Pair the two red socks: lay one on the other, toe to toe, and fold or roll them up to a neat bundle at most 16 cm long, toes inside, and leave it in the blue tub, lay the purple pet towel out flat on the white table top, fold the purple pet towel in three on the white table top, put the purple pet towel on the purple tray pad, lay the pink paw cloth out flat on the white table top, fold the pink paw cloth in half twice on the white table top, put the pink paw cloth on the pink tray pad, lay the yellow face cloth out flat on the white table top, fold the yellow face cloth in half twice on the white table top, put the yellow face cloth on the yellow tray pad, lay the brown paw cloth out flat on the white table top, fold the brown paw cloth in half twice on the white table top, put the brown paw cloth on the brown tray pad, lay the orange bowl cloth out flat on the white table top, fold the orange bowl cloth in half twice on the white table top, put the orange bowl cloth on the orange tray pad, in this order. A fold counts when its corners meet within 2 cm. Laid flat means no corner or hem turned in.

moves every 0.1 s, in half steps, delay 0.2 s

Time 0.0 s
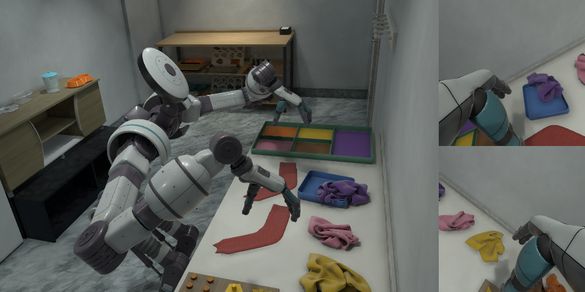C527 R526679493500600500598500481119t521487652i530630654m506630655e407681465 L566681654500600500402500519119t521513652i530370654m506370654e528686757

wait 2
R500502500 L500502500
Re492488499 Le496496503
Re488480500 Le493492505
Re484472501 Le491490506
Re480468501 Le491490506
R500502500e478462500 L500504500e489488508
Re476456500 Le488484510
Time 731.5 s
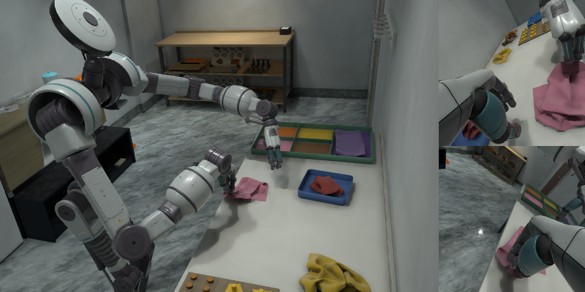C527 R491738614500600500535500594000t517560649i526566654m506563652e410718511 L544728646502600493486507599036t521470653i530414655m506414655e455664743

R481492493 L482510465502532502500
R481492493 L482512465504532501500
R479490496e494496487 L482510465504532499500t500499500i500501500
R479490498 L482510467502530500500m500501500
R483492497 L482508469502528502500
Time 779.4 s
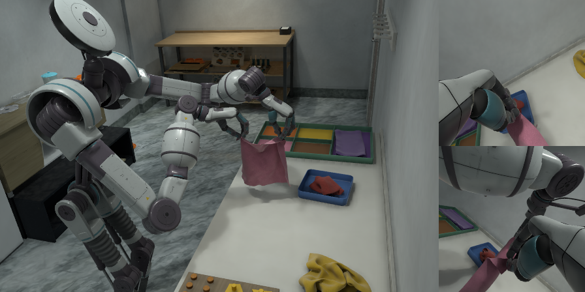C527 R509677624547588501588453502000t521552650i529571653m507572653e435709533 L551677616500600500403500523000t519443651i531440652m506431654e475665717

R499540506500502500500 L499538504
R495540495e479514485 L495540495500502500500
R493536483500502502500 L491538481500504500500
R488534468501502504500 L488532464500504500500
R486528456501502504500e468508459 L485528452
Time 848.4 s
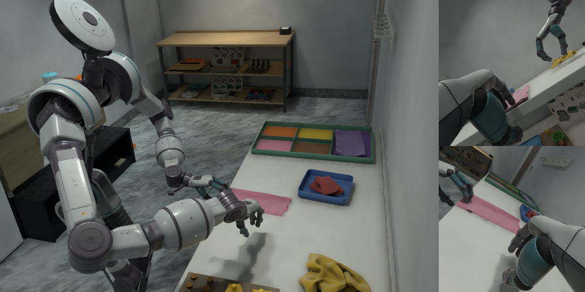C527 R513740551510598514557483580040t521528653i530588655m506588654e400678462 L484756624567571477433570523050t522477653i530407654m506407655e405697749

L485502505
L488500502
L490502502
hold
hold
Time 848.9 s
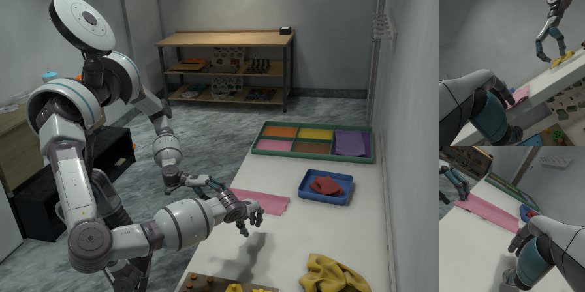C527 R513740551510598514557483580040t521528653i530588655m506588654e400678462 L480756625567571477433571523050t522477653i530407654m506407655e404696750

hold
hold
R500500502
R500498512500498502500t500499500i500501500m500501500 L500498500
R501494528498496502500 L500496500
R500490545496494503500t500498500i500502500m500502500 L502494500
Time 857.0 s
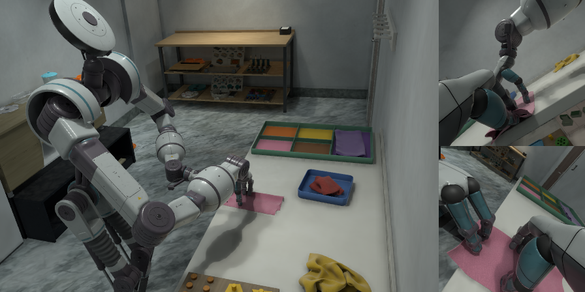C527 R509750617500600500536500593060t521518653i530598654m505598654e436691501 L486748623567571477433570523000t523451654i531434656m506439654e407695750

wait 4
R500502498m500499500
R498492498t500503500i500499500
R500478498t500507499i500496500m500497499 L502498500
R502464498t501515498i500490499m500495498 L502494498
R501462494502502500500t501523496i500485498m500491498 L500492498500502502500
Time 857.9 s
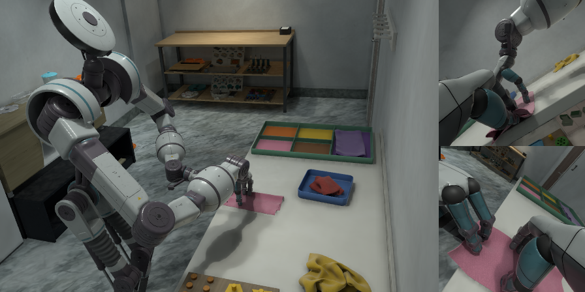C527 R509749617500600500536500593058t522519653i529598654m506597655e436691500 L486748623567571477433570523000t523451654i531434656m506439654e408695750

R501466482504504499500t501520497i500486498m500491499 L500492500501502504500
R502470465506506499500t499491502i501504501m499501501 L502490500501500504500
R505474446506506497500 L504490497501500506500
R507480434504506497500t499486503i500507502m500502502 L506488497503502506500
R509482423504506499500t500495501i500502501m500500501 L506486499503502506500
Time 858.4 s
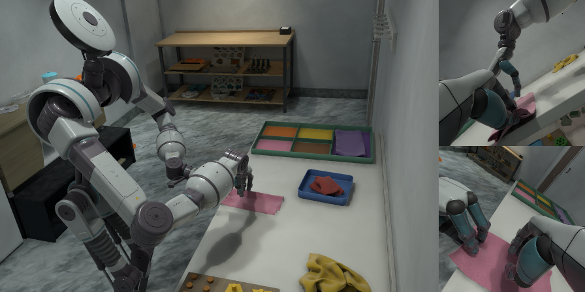C527 R509739612501600503539497592034t522534652i530587654m506590654e433688493 L486746623565573477431569524000t523451654i531434656m506439654e409694751

R509486421506506499500i500499500m500498500 L506488499
R509490421506506499500e462480446 L506488499501500504500
R509494425506506499500t500501500 L506486497501500506500
R510496431506506497500 L508486497503500508500
R509500435508506497500t500502499 L510486496504502510500
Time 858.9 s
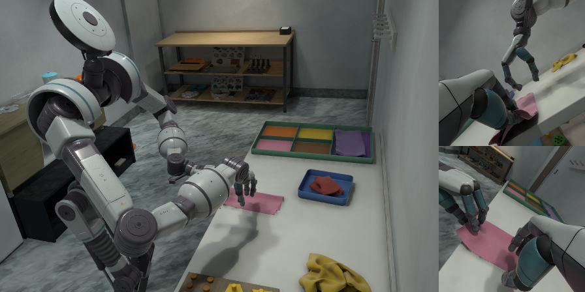C527 R511736594503600507543493590046t521524654i530591655m506591654e425684482 L488743623562576477429566526000t523451654i531434656m506439654e411692752

R511502435508504497500i500499500m500499500 L510484496504502510500
R513504435508504497500t500501500 L510484496504500510500
R513504437507504495500t500503500i500498500 L511486496504500510500
R511504437507504495500t500500501i500499500m500499500 L513484496504500511500
R511508435508504497500t500502500i500498500 L515482495504502511500e530484499
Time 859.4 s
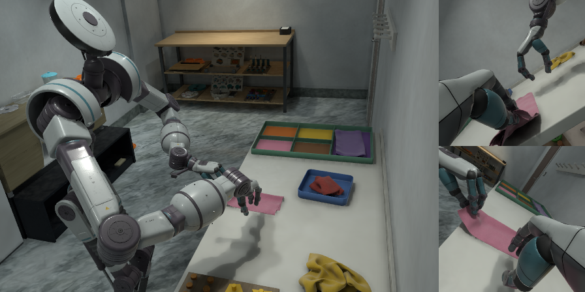C527 R514735577507599513547486587043t521526653i530590654m506590654e416682472 L490739622555581479424559528000t523451654i531434656m506439654e415690752

R513512435508504497500t500499500i500499500m500499500 L515484495504502511500
R514514439508502497500 L515486495504500510500
R511516445508502497500e475498486 L513486496503500508500
R510512456506502497500i500501500 L510488496503502508500
R508510466504502497500t500501500 L508488497
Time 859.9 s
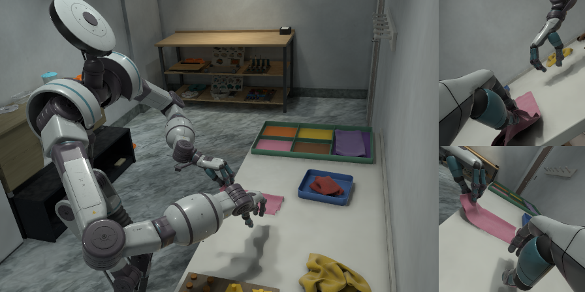C527 R518738559511597520549477584041t522527653i530588654m506589654e406681466 L493735620546587482419550531000t523450654i531434656m506439655e422687751

R503508483502502498500 L504494497501500504500
hold
hold
hold
hold
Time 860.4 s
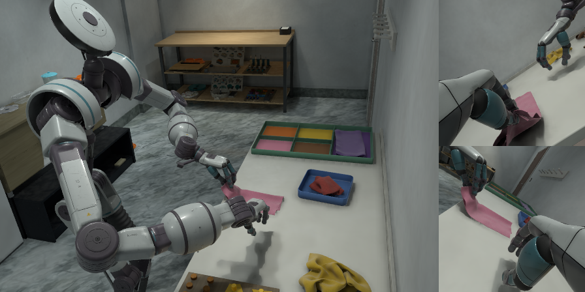C527 R520739553513597522550474583041t522528653i530589654m506589654e404681465 L495734620543589483417547532000t523450654i531434656m506439655e424686751

R502500500 L506494499
R504498499 L511486496502500502500
R506498497502500500500 L517478493503500504500
R507498495504500497500 L521474492
R507500495 L525470492501500506500
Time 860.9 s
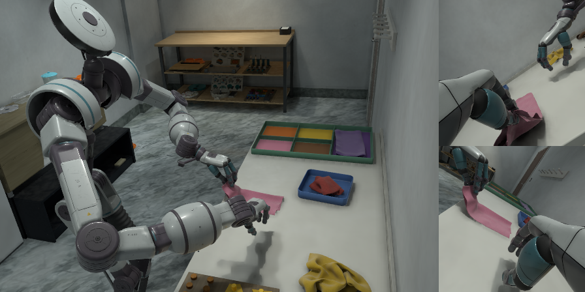C527 R520739553514596523550474583041t522528653i530589654m506589654e404681465 L496731619542589484417545532000t523450654i531434656m506439655e426685750

R510498496504500499500 L527466491503500506500
R510498496504500499500 L530464489503500506500e538486487
R508500497504500497500 L529466489501500506500
R508498497 L530466489501500506500
R507498495502500498500 L529466489503500506500
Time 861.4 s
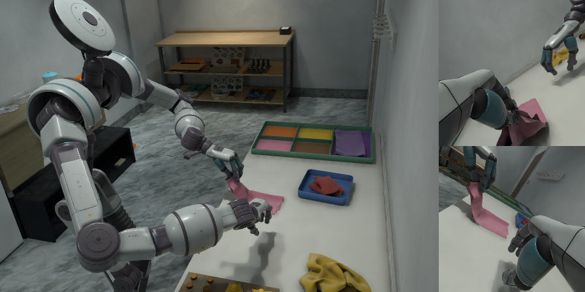C527 R523738552515595526549470582041t522528653i530589654m506589654e404683466 L504723617538591485415541533000t523450654i531434656m506439655e434682747

R509496494504500497500 L529464489503500506500
R508500497 L529464491501500506500
R508500497504500499500 L530466489501500506500
R508498497 L529466489503500504500
R506498497504500497500 L529466489503500504500e536486484
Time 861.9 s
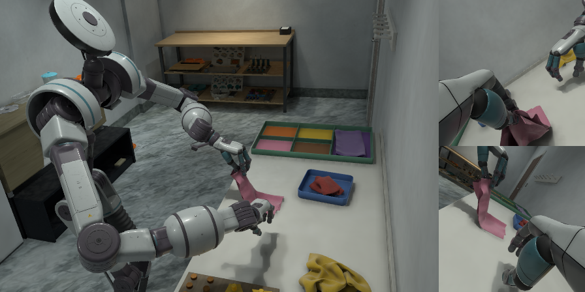C527 R525738551517594528548467581041t522528653i530589654m506589654e404684467 L511714614533593487413536534000t523450654i531434656m506439655e443680743

R506498499504502497500 L531468491503500506500
R506498499504502497500 L531468491
R508494499504502497500 L530466489501500504500
R506498497504500497500 L530468487501500504500
R506498497504500497500 L532470486501500506500
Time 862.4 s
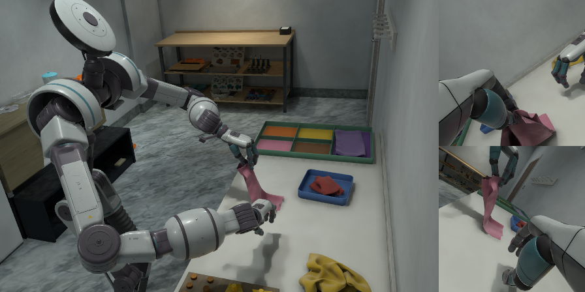C527 R526737550519593531549464580041t522528653i530589654m506589654e404685468 L518706612530595489412532534000t523450654i531434656m506439655e450678740

R506498499504502497500 L530470489503500506500
R506498499506502497500 L530468489503500504500
R506498499 L530470489503500504500e531482478
R506498497504502497500 L530470487501500504500
R506496499504502497500 L534468486501500504500
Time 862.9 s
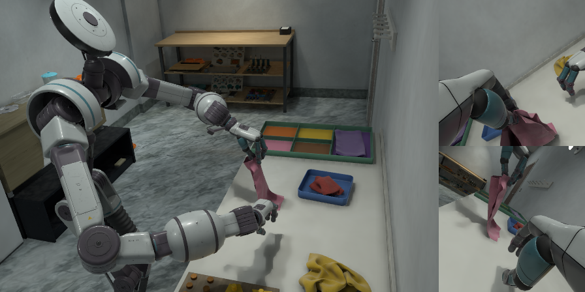C527 R528737550521591534548460578041t522528653i530589654m506589654e403687469 L527698608525596490410527535000t523450654i531434656m506439655e459674733

R504500499506502497500 L532470486501500504500
R506496497 L532470488503500504500
R506498497504500497500 L532470488503500504500
R504498497504500497500 L532472488501500504500
R502500498504502497500 L530476489501500504500
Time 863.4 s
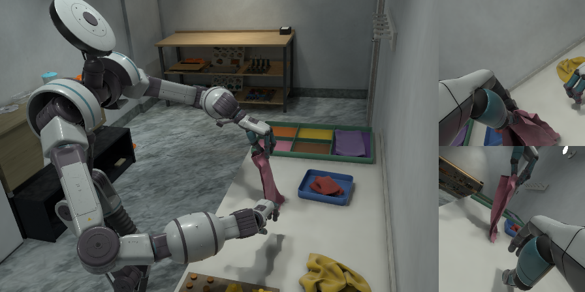C527 R530735550524590537548456576041t522528653i530589654m506589654e402689470 L535690605522597492409523536000t523450654i531434656m506439655e466671726

R504498497 L523480492
R502498500502500500500 L515486493500500502500
R502498500502500500500 L508492499
R500500502 L504498499
hold
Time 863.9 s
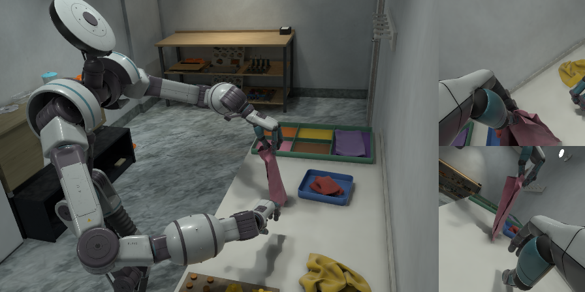C527 R530735549525588539548453574041t522528653i530589654m506589654e402690470 L540685603519598492409521536000t523450654i531434656m506439655e470669722

hold
hold
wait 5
L490502504
L481504505500498500500e496496511
L471508509
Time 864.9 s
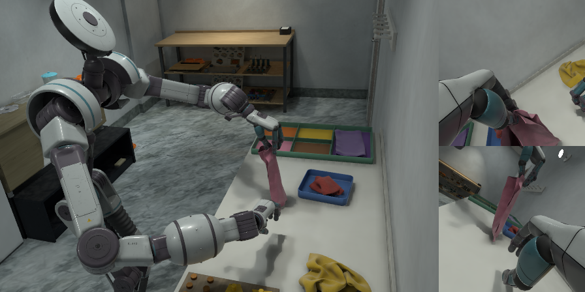C527 R530735550525588539548453574041t522528653i530589654m506589654e402690470 L540685603519598492409521536000t523450654i531434656m506439655e470669722

L465510510500498498500
L459514511500498498500
L457518512500498498500
L458520514499498496500
L460524513499498496500
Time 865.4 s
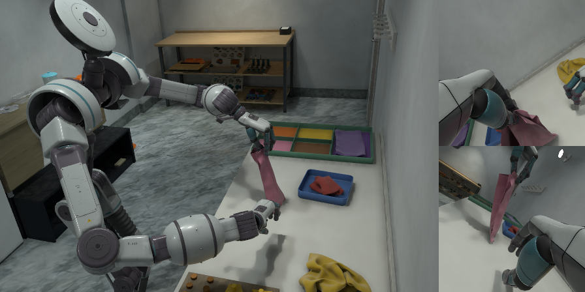C527 R530735550525588539548453574041t522528653i530589654m506589654e402690470 L531688605521597492409523534000t523450654i531434656m506439655e466670728

L459526511499498494500
L462530513499498494500
L461530511497500494500e470510526
L461530511497500496500
L461532511499498496500
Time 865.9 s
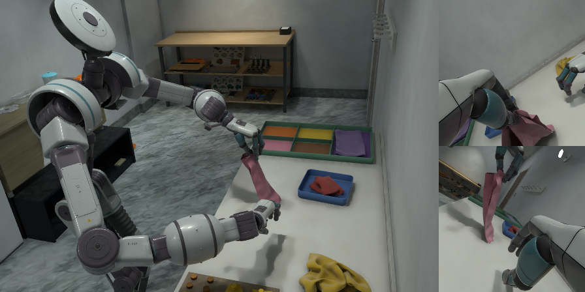C527 R530735550525588540548453574041t522528653i530589654m506589654e402690470 L520695609526596491410528532000t523450654i531434656m506439655e458674734

L461532511499498494500
L463532510499500494500
L463532510497500496500
L463534510497498496500
L463534510499498494500e471510517
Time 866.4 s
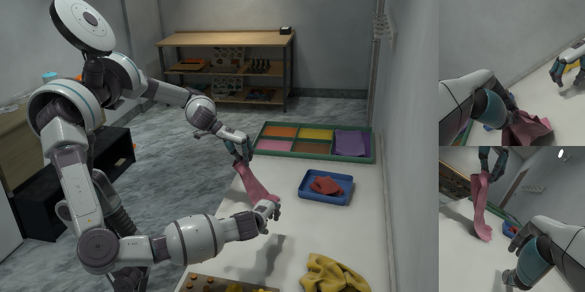C527 R530735550525588539548453574041t522528653i530589654m506589654e402690470 L511703611531595489411533531000t523450654i531434656m506439655e450678739

L465534510499500494500
L465532510499500494500
L461534511499498494500
L461534511497498494500
L461532511
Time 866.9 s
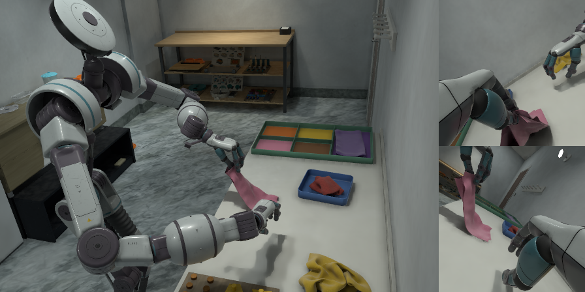C527 R530735550525588539548453574041t522528653i530589654m506589654e402690470 L501712614536593488412538529000t523450654i531434656m506439655e441682743

L461530511499500496500
L463530510499498494500e472508513
L464530512499498494500
L461528511499498496500
L459530511499500496500
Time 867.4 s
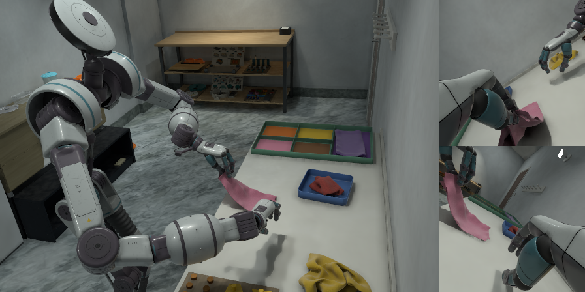C527 R530735550525588539548453574041t522528653i530589654m506589654e402690470 L492720617540591487414542528000t523450654i531434656m506439655e433684747

L461530511499500496500
L461530511499498496500
L463528510
L467526510500500498500
L475522508500500498500
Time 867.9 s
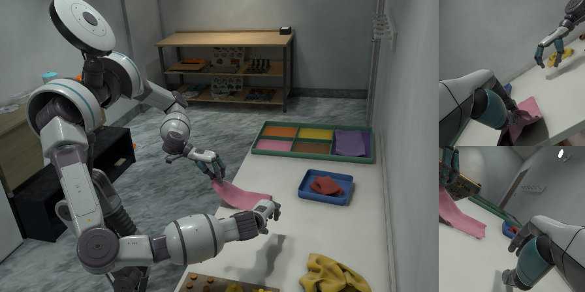C527 R530735550525588539548453574041t522528653i530589654m506589654e402690470 L481727620543589487415545526000t523450654i531434656m506439655e424687750

L481516505e489498508
L490508504
L498502500
L500502500500500500500
hold
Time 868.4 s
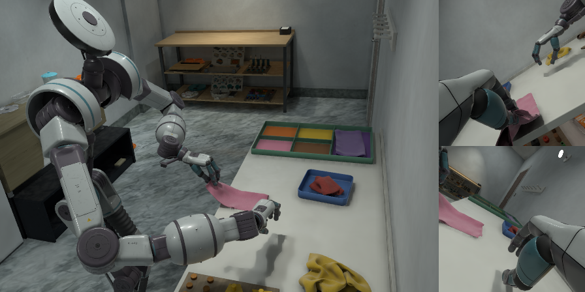C527 R530735550525588539548453574041t522528653i530589654m506589654e402690471 L477731621544589487415546526000t523450654i531434656m506439655e421687751

hold
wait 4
R504502511502498498500t500501500i500498500m500498500
R510502525504496497500t500505499m500499500e517508513
R517506542504494497500t500501500i500499500
R525506550504492497500t500504500i500497500m500497500
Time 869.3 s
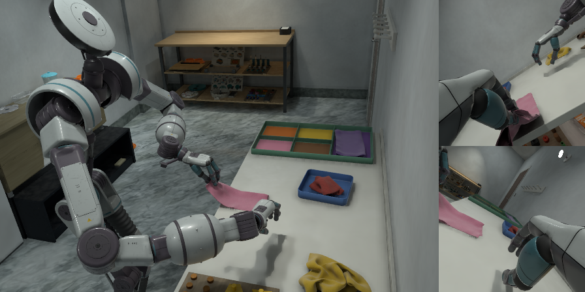C527 R531735551526588540547452574039t522528653i530588654m506588654e403691472 L477731621545588487416547526000t523450654i531434656m506439655e421687751

R527510560506490497500i500495500m500495500
R527510564508490497500t500504500
R526512567508488497500t500504500i500495500m500495500
R528510566507488495500t499504500i500495500m500495500e543520551
R528510566507490495500i500495500m500495500
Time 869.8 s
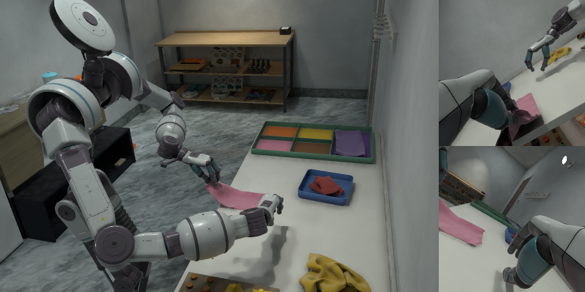C527 R537737566524585547540447575029t522533653i530583654m506583654e413697484 L477731621545589487415547526000t523450654i531434656m506439655e421687751

R526512567508490497500t500504500i500495500m500495500
R524512567508488497500t500504500
R524512567508488497500t500504500i500497500m500496500
R523512563508490497500m500499500
R520510557508490497500t501509498i500493498m500497499e536504553
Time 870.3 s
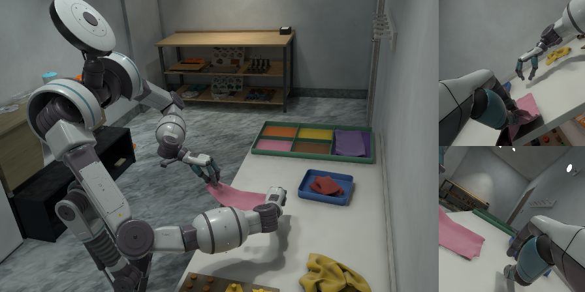C527 R544740584522580556529440575017t521539653i530576655m506576654e424702500 L477731621545588487415547526000t523450654i531434656m506439655e421687751

R514508546506492499500t500501500i500499500m500499500
R510506533504494499500t500502500i500499500
R505506517t500507498i500496499m500497499
Rt499500500i499500500m500499500
Rt500498501i500502501
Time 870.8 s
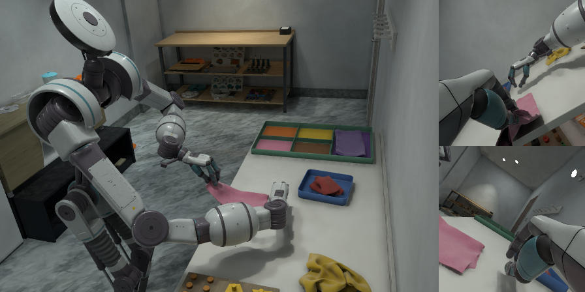C527 R548742597518577562522436573009t522543653i530572654m506574654e431703511 L477731621545589487415547526000t523450654i531434656m506439655e421687751

Rm500501501
hold
R500500500t500499500
hold
hold
hold
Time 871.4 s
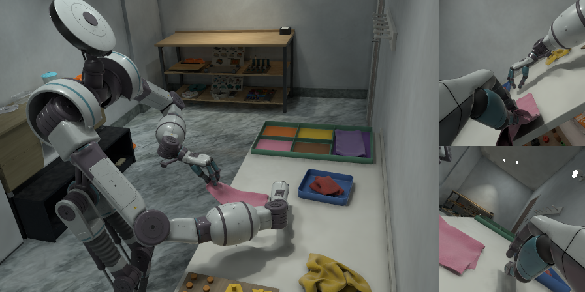C527 R548742597518577562523436573010t522543653i530573655m506573654e431703510 L477731621545589487415547526000t523450654i531434656m506439655e421687751

hold
R493498493 L502494498
R485496482 L506486497501500504500
R477496472500498500500 L507476495501500506500
R470496469 L509470494501500506500
R466496467500496500500 L507474495501500506500
R464498470 L506486497
R476498480 L502496500
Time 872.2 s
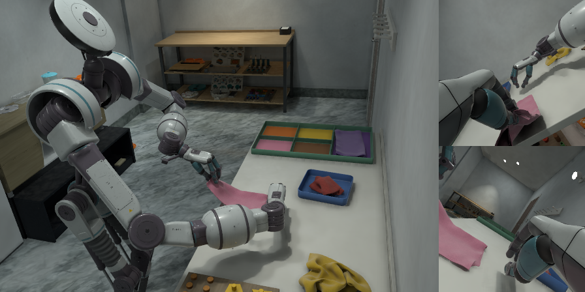C527 R543742591518577561522436574010t521543653i530573655m506573654e425704504 L479726620541590487414543527000t523450654i531434656m506439655e424686751

hold
hold
hold
hold
hold
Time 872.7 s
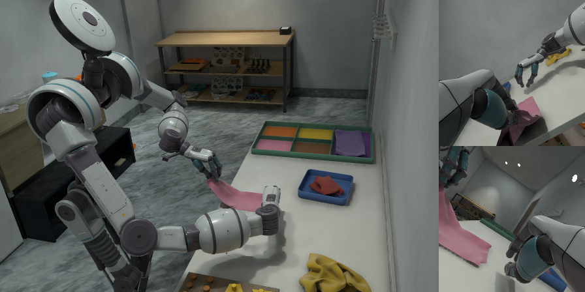C527 R538741588517577562521436574010t521542653i530573655m506573654e422704501 L479725620540591487413542527000t523450654i531434656m506439655e425686750

R500500498
hold
hold
hold
hold
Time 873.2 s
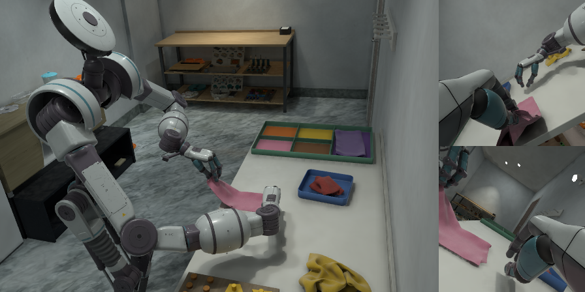C527 R539741588517577562521436574010t521542653i530573655m506573654e422704501 L479725620540591487413542527000t523450654i531434656m506439655e425686750

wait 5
R499500492 L510496496502500502500
R497500484500498500500e498494488 L521492492503502504500
R496500474 L532486486501502506500e532494486
R494498468502498500500 L538484483501502506500
R490498467 L541478479503502508500
R488500466500498500500 L539474477503502508500
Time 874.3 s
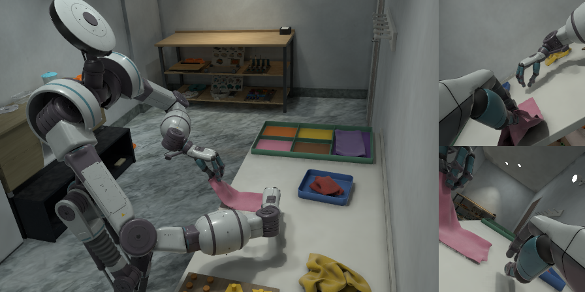C527 R538741584517577562520436574010t521542653i530573655m506573654e421703499 L484723618538592488413540528000t523450654i531434656m506439655e430685748

R488500466 L537470479501502508500
R488500468500498500500 L531472480501502508500e541490479
R489502471 L527468481503502508500
R489502471500498500500 L525466479504502510500
R487500470502496500500 L523464480504500513500
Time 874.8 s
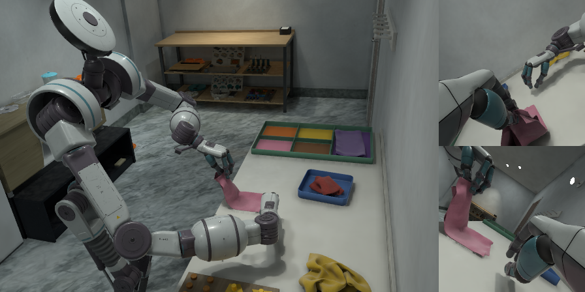C527 R535741575516576562519435574010t521543653i530573655m506573654e418703495 L493716613531594490411533530000t523450654i531434656m506439655e441684741

R482500469e487494482 L521460478505500517500
R480502469502498500500 L519456478507500519500
R477502472 L516454477507500519500
R476504478502498500500 L512454478507500517500
R477502484504498499500 L510452478507500517500e555482454
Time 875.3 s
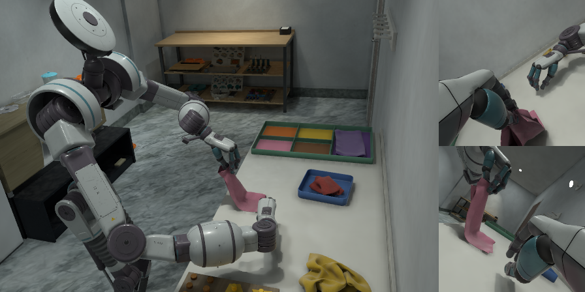C527 R530741567516575564517434573010t521543653i530573655m506573654e413702490 L498706608518598494407519532000t523450654i531434656m506439655e454682731

R480502491 L508452478507500517500
R481502495502498502500 L507452481505498517500
R480504501 L505454481505498515500
R480502503500496500500 L502454479504496513500
R480502503 L501458482504496513500
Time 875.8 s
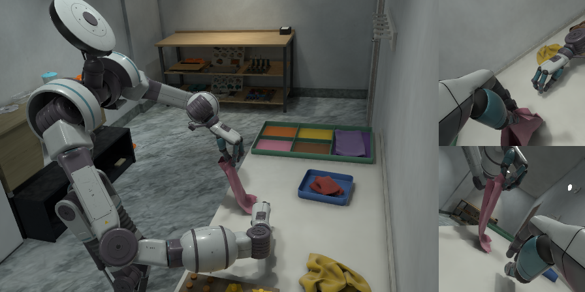C527 R525742564515574566516433572010t521543653i530573655m506573654e409704488 L500694602502600499405502532000t523450654i531434656m506439655e466678719

R482502503500496500500 L501460484504498511500e536478461
R484504503 L502468487504498510500e532472474
R490502504 L501476492503498506500e526470483
R494502501 L499486496
L500494500500500502500
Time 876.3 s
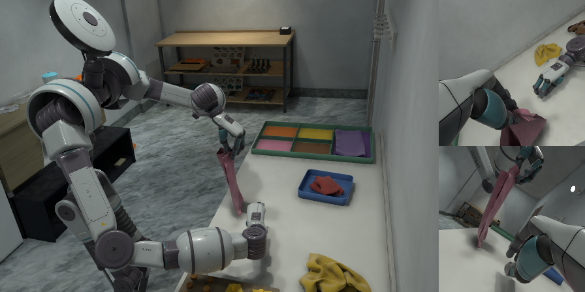C527 R520743565513574566514433573010t521543653i530573655m506573654e406704487 L500684598492600502405492530000t523450654i531434656m506439655e475673711

hold
hold
hold
hold
hold
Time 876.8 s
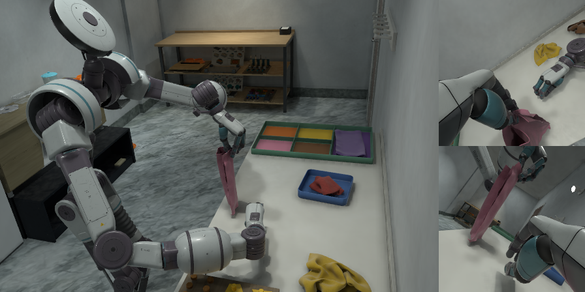C527 R520743565513574566514433573010t521543653i530573655m506573654e406704487 L499683598491600503405491530000t523450654i531434656m506439655e475672711

hold
hold
hold
hold
hold
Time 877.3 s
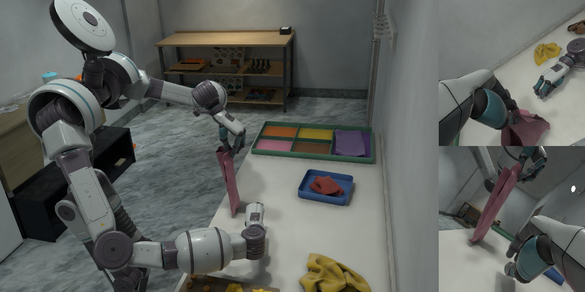C527 R520743565513574566514433573010t521543653i530573655m506573654e406704487 L499683598491600503405491530000t523450654i531434656m506439655e475672711

hold
hold
hold
hold
hold
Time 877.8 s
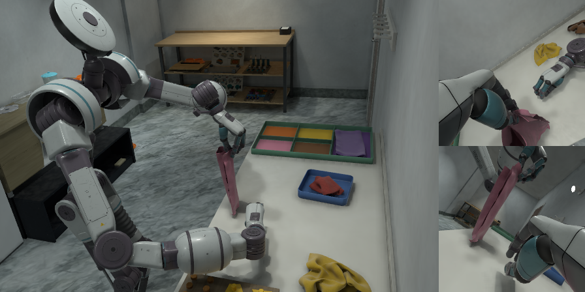C527 R520743565513574566514433573010t521543653i530573655m506573654e406704487 L499683598491600503405491530000t523450654i531434656m506439655e475672711

hold
hold
hold
hold
hold
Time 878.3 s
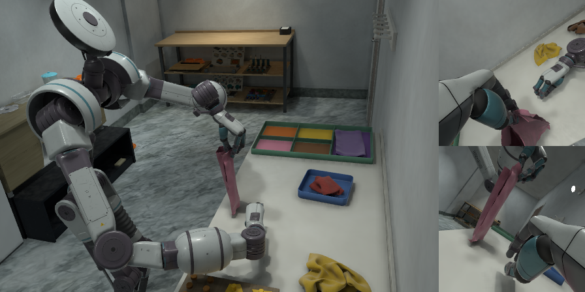C527 R520743565513574566514433573010t521543653i530573655m506573654e406704487 L499683598491600503405491530000t523450654i531434656m506439655e475672711

hold
hold
hold
hold
hold
hold
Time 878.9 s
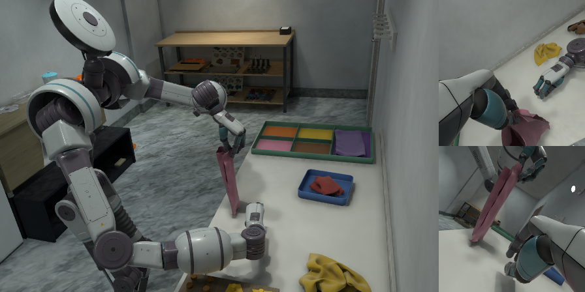C527 R520743565513574566514433573010t521543653i530573655m506573654e406704487 L499683598491600503405491530000t523450654i531434656m506439655e475672711

hold
hold
hold
hold
hold
hold
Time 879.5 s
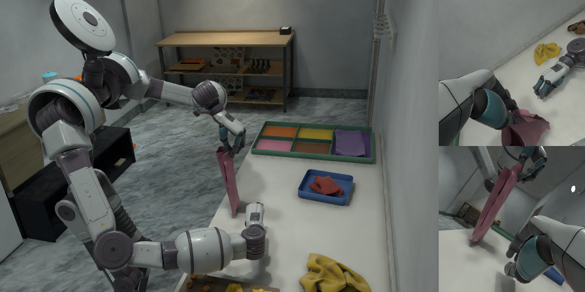C527 R520743565513574566514433573010t521543653i530573655m506573654e406704487 L499683598491600503405491530000t523450654i531434656m506439655e475672711

hold
hold
hold
hold
hold
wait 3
